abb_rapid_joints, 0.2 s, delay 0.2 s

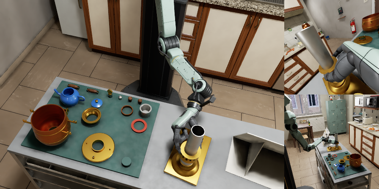R joints -40 20 80 -53 -58 129, 716 350 139, 71 47 -52, 56 -83 1, 43, tips 18 13 148, 19 96 150, 8 54 76, -14 51 67. Torso joints 691. Base. Camera 1274 298 1093, -61 -18 -77, -33 94 4
MoveAbsJ [-40.4,20.4,79.9,-52.9,-58.2,128.6], vmax, fine, tool0;
g_MoveTo 42.8;
Set_thumb [18.2,13.4,148.5];
Set_index [18.8,96.2,149.8];
Set_middle [7.8,54.3,75.5];
Set_ring [-13.9,51.3,67.4];
Set_torso [690.9];
Set_base [0.0,0.0,0.0];

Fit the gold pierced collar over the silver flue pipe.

MoveAbsJ [-40.5,20.4,73.4,-56.4,-54.5,135.0], vmax, fine, tool0;
g_MoveTo 27.9;
Set_thumb [20.7,30.1,146.7];
Set_index [20.8,80.8,148.1];
Set_middle [7.9,53.9,75.8];
Set_ring [-13.9,51.3,67.3];
Set_base [0.1,0.0,0.0];
